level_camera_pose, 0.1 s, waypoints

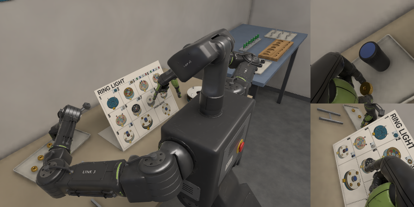R 40 574 920, -1 100 -2, -99 -1 -14, 72, tips 15 -12 123, 15 105 124, 7 44 75, -10 40 67, -21 39 59. L -424 733 809, 0 100 0, 87 0 -49, 10, tips 15 -29 125, 15 -64 126, 6 -44 68, -10 -41 60, -21 -40 54. Base. Camera 1614, -1 55 83, 100 2 0
R510644480499600498401499486072t500500500i500500500m500500500r500500500l500500500 L394683452500600500587500451010t500500500i500500500m500500500r500500500l500500500 B500500500

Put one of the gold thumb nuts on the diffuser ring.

R510644480499600499401499487072t501500500i500500501 L395680450500600500587500450000t501493499i501506498r500499500
